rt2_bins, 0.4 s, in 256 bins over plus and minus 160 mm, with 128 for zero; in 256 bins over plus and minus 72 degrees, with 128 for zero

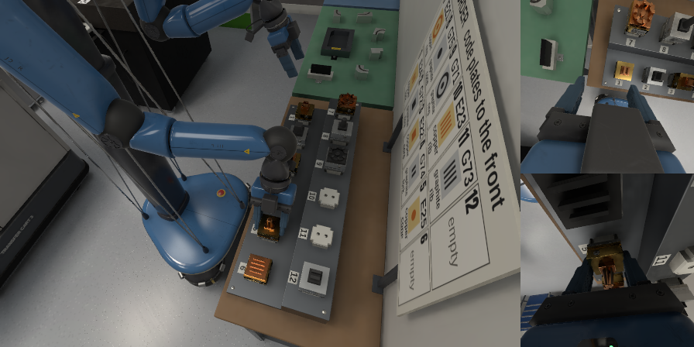R 506 -188 45, 3 -41 -91, 100 7 0, 53. L 424 281 170, 42 3 -90, 7 -100 0, 80. Base. Camera 622 -439 685, -25 50 -83, 93 36 -7

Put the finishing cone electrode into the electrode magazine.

0 128 128 128 128 128 128 38 128 128 128 128 128 128 39 128 128 128
